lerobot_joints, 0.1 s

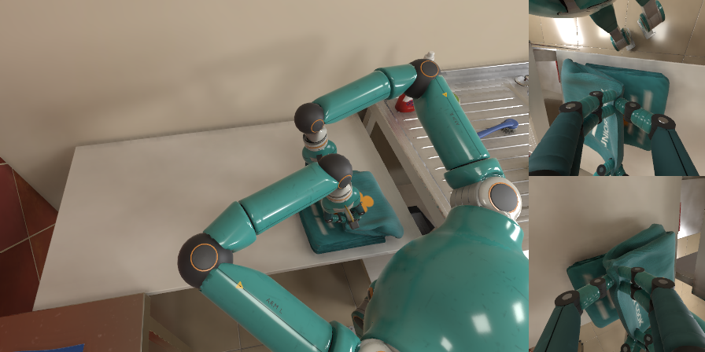R joints 137 58 -93 103 120 -99 -154, 435 -138 136, -22 -23 -95, -66 -68 32, 2, tips 0 -11 144, 12 8 146, -12 8 146. L joints 127 45 -69 120 112 -75 -19, 312 -59 136, -17 -27 -95, 52 79 -32, 0, tips 0 6 143, 12 -8 146, -12 -9 146. Torso joints 357. Base. Camera 191 372 842, 42 -43 -80, -72 -70 0
{"right_j1.pos": 137.5, "right_j2.pos": 58.0, "right_j3.pos": -92.6, "right_j4.pos": 103.3, "right_j5.pos": 119.6, "right_j6.pos": -98.9, "right_j7.pos": -154.4, "right_grip.pos": 2, "right_thumb_x.pos": 0.0, "right_thumb_y.pos": -11.1, "right_thumb_z.pos": 144.5, "right_index_x.pos": 11.5, "right_index_y.pos": 8.4, "right_index_z.pos": 145.6, "right_middle_x.pos": -11.5, "right_middle_y.pos": 7.8, "right_middle_z.pos": 145.6, "left_j1.pos": 126.9, "left_j2.pos": 45.0, "left_j3.pos": -69.0, "left_j4.pos": 120.4, "left_j5.pos": 112.2, "left_j6.pos": -75.0, "left_j7.pos": -19.0, "left_grip.pos": 0, "left_thumb_x.pos": 0.0, "left_thumb_y.pos": 6.3, "left_thumb_z.pos": 143.3, "left_index_x.pos": 11.5, "left_index_y.pos": -8.2, "left_index_z.pos": 145.7, "left_middle_x.pos": -11.5, "left_middle_y.pos": -9.1, "left_middle_z.pos": 145.6, "t1.pos": 356.6, "forward.pos": 0.0, "left.pos": 0.0, "turn_left.pos": 0.0}

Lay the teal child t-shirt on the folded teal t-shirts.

{"right_j1.pos": 136.8, "right_j2.pos": 56.1, "right_j3.pos": -92.8, "right_j4.pos": 101.1, "right_j5.pos": 119.5, "right_j6.pos": -99.4, "right_j7.pos": -154.8, "right_grip.pos": 0, "right_thumb_x.pos": 0.0, "right_thumb_y.pos": -0.7, "right_thumb_z.pos": 139.7, "right_index_x.pos": 11.5, "right_index_y.pos": 0.4, "right_index_z.pos": 142.4, "right_middle_x.pos": -11.5, "right_middle_y.pos": 0.6, "right_middle_z.pos": 142.6, "left_j1.pos": 125.1, "left_j2.pos": 46.7, "left_j3.pos": -68.7, "left_j4.pos": 121.3, "left_j5.pos": 111.8, "left_j6.pos": -74.3, "left_j7.pos": -20.4, "left_grip.pos": 0, "left_thumb_x.pos": 0.0, "left_thumb_y.pos": -2.2, "left_thumb_z.pos": 139.3, "left_index_x.pos": 11.5, "left_index_y.pos": -1.3, "left_index_z.pos": 142.6, "left_middle_x.pos": -11.5, "left_middle_y.pos": -1.9, "left_middle_z.pos": 143.2, "t1.pos": 356.5, "forward.pos": -0.1, "left.pos": 0.0, "turn_left.pos": 0.0}
